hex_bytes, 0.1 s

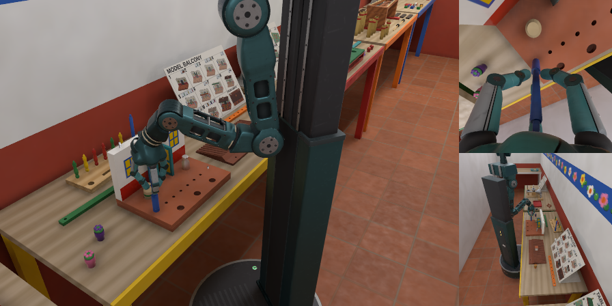R -220 653 875, -1 100 1, 99 1 -13, 21, tips 0 -19 152, 16 9 152, -16 9 153. Base. Camera 774, 0 53 85, 100 0 0

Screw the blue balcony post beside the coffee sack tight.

800800800800800800EA88008218007E57F37FF8207EB800800800800
